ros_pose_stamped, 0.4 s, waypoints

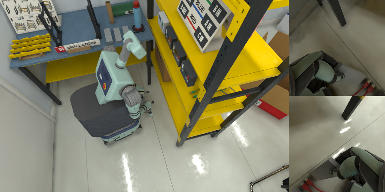R 360 -101 165, 9 46 -89, 2 -89 -46, 9, tips 13 29 104, 18 49 105, 4 50 105. L 364 101 164, 1 -42 -91, -6 -91 42, 9, tips 13 -28 104, 18 -49 105, 3 -49 105. Base. Camera 50 -790 1829, 18 47 -86, 90 -42 -5
right_pose: {position: {x: 0.3602, y: -0.1010, z: 0.1652}, orientation: {x: -0.971, y: 0.003, z: -0.047, w: 0.235}}
right_gripper: {position: 0.0085}
right_thumb: {thumb_x: 0.0130, thumb_y: 0.0286, thumb_z: 0.1043}
right_index: {index_x: 0.0178, index_y: 0.0494, index_z: 0.1049}
right_middle: {middle_x: 0.0037, middle_y: 0.0501, middle_z: 0.1051}
left_pose: {position: {x: 0.3643, y: 0.1014, z: 0.1636}, orientation: {x: 0.977, y: -0.027, z: 0.012, w: 0.213}}
left_gripper: {position: 0.0086}
left_thumb: {thumb_x: 0.0133, thumb_y: -0.0279, thumb_z: 0.1041}
left_index: {index_x: 0.0180, index_y: -0.0492, index_z: 0.1049}
left_middle: {middle_x: 0.0030, middle_y: -0.0492, middle_z: 0.1052}
base: {forward: 0.0000, left: 0.0000, turn_left: 0.000}

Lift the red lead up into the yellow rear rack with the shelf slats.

right_pose: {position: {x: 0.3599, y: -0.0887, z: 0.1619}, orientation: {x: -0.971, y: 0.002, z: -0.047, w: 0.234}}
right_gripper: {position: 0.0000}
right_thumb: {thumb_x: 0.0148, thumb_y: 0.0478, thumb_z: 0.0970}
right_index: {index_x: 0.0170, index_y: 0.0375, index_z: 0.1001}
right_middle: {middle_x: 0.0039, middle_y: 0.0444, middle_z: 0.1028}
left_pose: {position: {x: 0.3644, y: 0.0884, z: 0.1620}, orientation: {x: 0.976, y: -0.027, z: 0.012, w: 0.214}}
left_gripper: {position: 0.0000}
left_thumb: {thumb_x: 0.0149, thumb_y: -0.0476, thumb_z: 0.0962}
left_index: {index_x: 0.0170, index_y: -0.0380, index_z: 0.1008}
left_middle: {middle_x: 0.0037, middle_y: -0.0428, middle_z: 0.1029}
base: {forward: 0.0002, left: 0.0000, turn_left: 0.000}
